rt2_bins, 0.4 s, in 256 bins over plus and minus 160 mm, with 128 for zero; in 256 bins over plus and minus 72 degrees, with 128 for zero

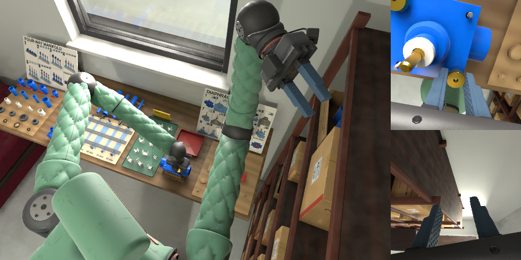R 423 -305 1091, -63 -76 -13, 4 -19 98, 40. L 582 99 115, 0 0 -100, 6 -100 0, 23. Base. Camera 46 -250 1482, 49 23 -84, 44 -90 1

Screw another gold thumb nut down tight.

0 128 128 128 128 128 128 161 128 128 128 128 128 41 221 128 128 128
